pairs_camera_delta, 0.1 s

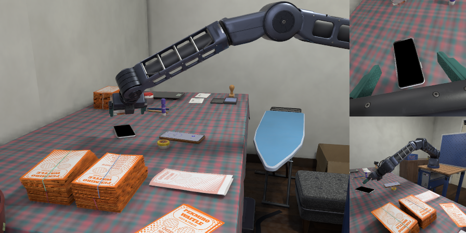R -185 -17 1229, -18 41 89, 97 -8 23, 108. Camera 404, -2 -96 -26

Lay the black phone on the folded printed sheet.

position x=-15 y=+5 z=+33 rotation rx=+1.5 ry=-2.1 rz=-0.4
